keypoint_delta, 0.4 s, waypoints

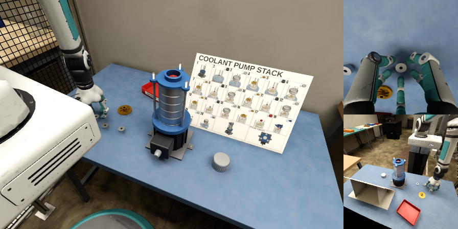R -314 557 590, 0 100 0, -6 0 100, 48, tips 0 -32 146, 31 -10 146, 19 26 147, -19 26 147, -30 -10 147. Base. Camera 584, 2 68 73, 100 -3 0

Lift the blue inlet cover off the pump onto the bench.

R501352499500501485498501517t500492500i507498500m505506500r495507500l492498500 B500500500
